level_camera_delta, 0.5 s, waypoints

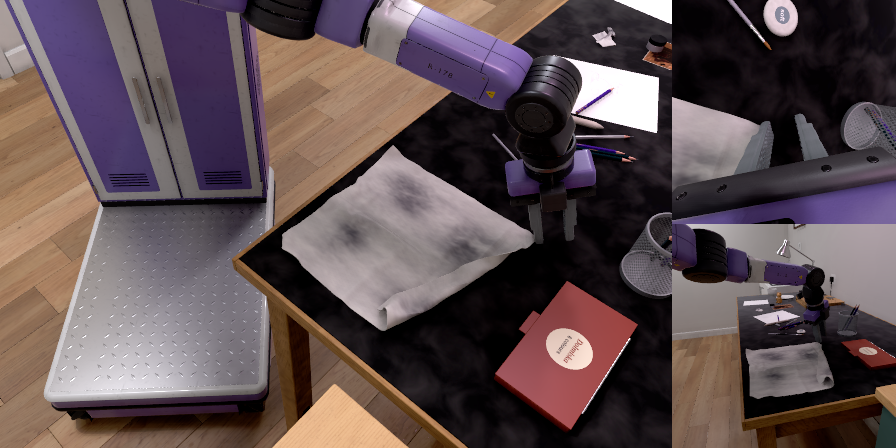R 340 662 541, 33 94 -3, 94 -33 -10, 32. Camera 1436, 1 77 64, 100 -1 0

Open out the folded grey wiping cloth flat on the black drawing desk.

R495475499500498504500
